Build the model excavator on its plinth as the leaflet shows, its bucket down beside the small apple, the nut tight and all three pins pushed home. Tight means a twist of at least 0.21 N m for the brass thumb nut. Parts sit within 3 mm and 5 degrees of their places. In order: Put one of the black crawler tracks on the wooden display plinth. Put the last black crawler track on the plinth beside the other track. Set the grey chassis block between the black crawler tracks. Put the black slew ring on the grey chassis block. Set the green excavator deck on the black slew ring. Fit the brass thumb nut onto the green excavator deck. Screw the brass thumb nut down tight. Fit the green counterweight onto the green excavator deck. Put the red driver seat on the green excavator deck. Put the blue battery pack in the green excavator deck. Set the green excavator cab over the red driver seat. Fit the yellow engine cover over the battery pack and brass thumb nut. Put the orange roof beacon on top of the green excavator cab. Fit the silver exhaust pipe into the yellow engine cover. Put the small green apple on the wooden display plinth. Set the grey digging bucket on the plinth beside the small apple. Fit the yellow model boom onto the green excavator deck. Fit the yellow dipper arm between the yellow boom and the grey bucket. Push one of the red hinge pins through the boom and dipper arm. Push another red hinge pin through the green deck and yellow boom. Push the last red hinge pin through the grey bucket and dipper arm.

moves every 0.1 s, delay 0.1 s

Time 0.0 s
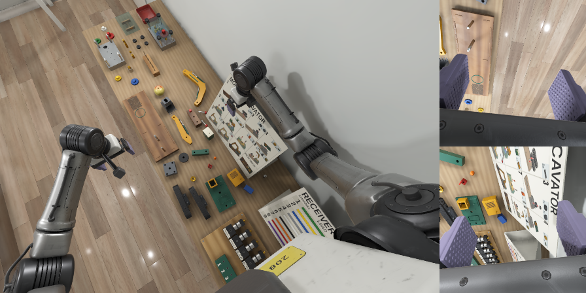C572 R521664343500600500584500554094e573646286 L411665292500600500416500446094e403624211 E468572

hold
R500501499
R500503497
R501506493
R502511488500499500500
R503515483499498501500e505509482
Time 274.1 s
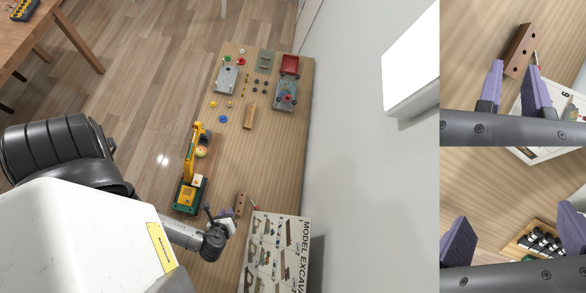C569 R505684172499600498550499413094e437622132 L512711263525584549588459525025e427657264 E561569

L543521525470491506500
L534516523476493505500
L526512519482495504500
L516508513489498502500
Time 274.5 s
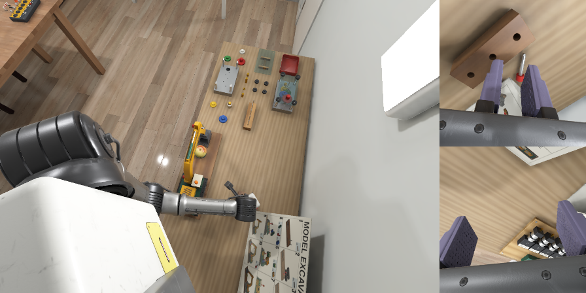C568 R505684172499600498550499413094e437622132 L531721274512599511585484550025e446659270 E561569

L508505508494499501500
hold
L501500501
hold
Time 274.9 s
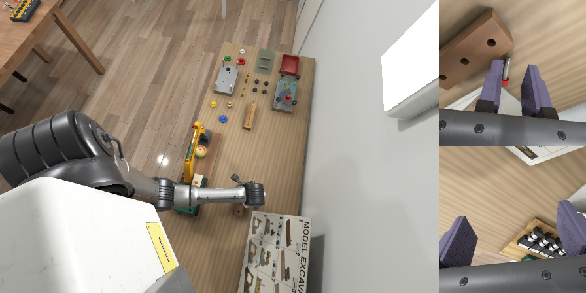C568 R505684172499600498550499413094e437622132 L533722276510599506585488551025e449659272 E561569

L500500500
L500500499500500500492
L502500495500501500500
L505501492
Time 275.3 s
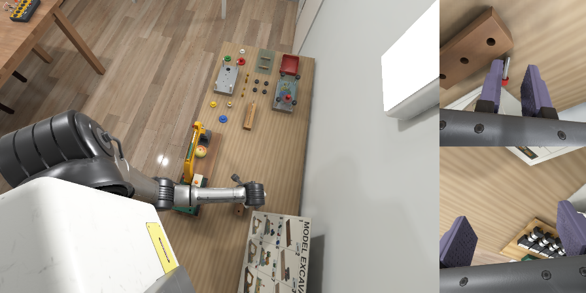C568 R505684172499600498550499413094e437622132 L534722276510599506585488551025e449659271 E561569

L506504490500501500500
L506508491500502500500
L503512494
L501515498
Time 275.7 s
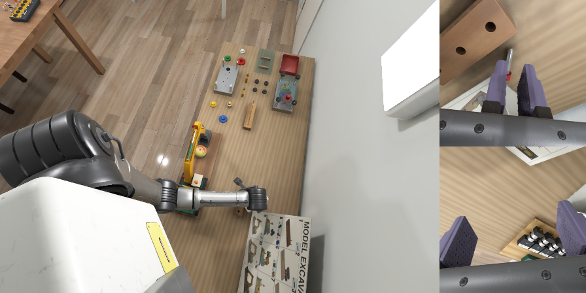C568 R505684172499600498550499413094e437622132 L536725272511599506586488549017e452659270 E561569

L500516500
L500515500
L500511500
L500507500
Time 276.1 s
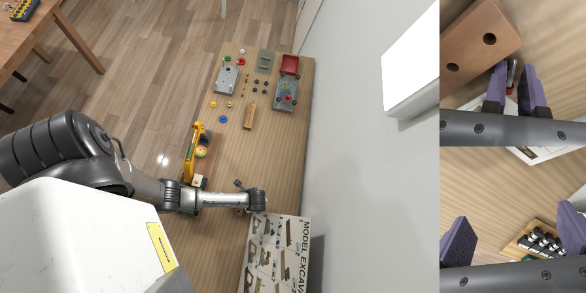C568 R505684172499600498550499413094e437622132 L536731272511599506586488549017e454659270 E561569

L500504500
hold
hold
L499500500500500500484
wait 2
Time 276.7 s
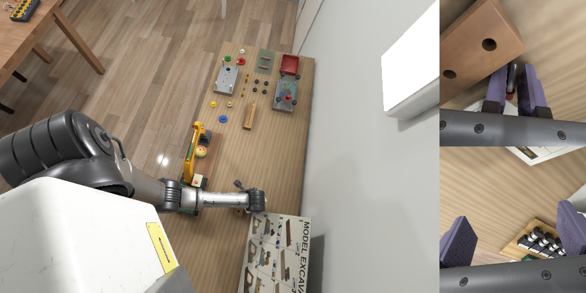C568 R505684172499600498550499413094e437622132 L536732272511599506586488549017e454659270 E561569

hold
hold
hold
hold
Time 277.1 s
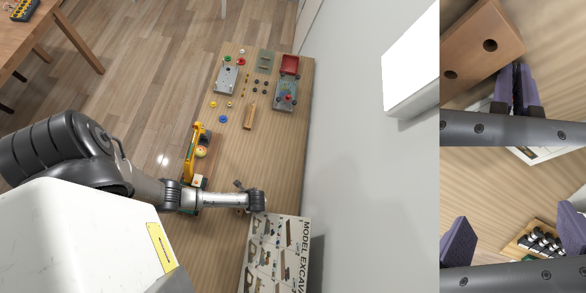C568 R505684172499600498550499413094e437622132 L536732272511599506586488549006e454659270 E561569

L501497501500498500500
L501492502500496500500
L502486504500491500500
L503481506500484501500
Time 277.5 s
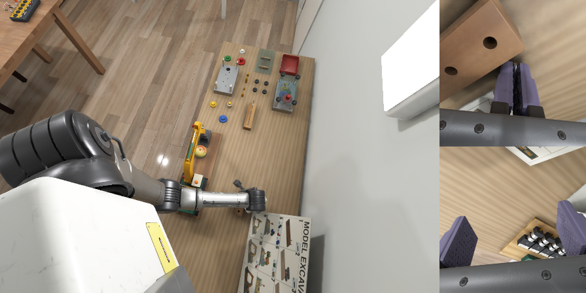C568 R505684172499600498550499413094e437622132 L536730273511599506584488553006e454659269 E561569

L505483510500476501500
L507490513500469500500
L507501514500467500500
L507510513501468500500
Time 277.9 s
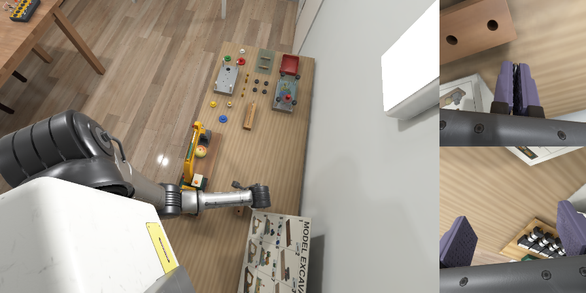C568 R505684172499600498550499413094e437622132 L539724277507599509557489581006e458658264 E561569

L506514510501475500500
L503513506500483500500
L501509504500491500500e505500507
L500506501e501501511
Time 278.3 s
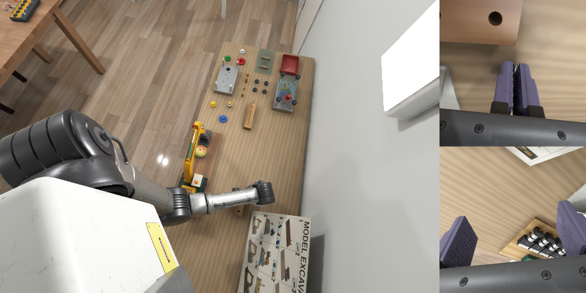C568 R505684172499600498550499413094e437622132 L541730281503599511527488596006e463657264 E561569

L500505501e500500507
L500505500e501500503
L500504499
L500502500
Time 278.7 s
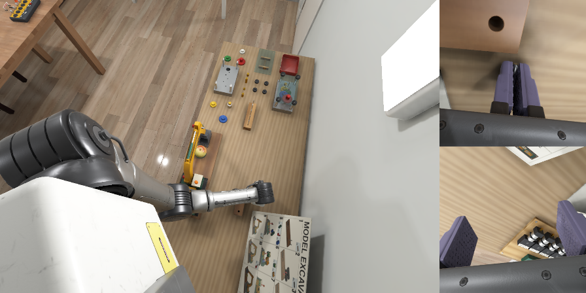C568 R505684172499600498550499413094e437622132 L541732281503599511526488596006e464657266 E561569

hold
hold
L500500500501500500524
hold
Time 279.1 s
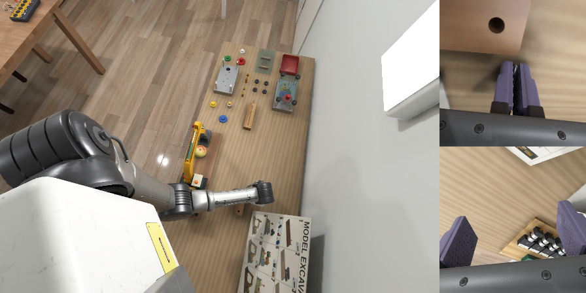C568 R505684172499600498550499413094e437622132 L541732281503599512526488596006e464657266 E561569

hold
hold
hold
hold
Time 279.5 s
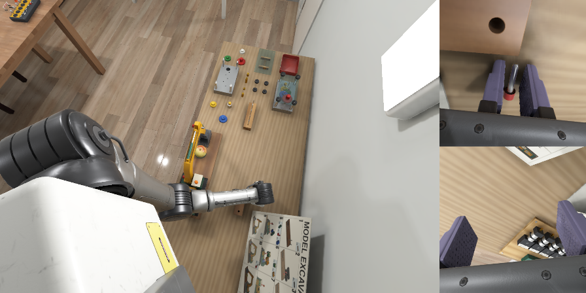C568 R505684172499600498550499413094e437622132 L541732281503599512526487596030e464657266 E561569

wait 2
L500499500
L500496500500501499500
L501493500500505499500
L502490499500512499500
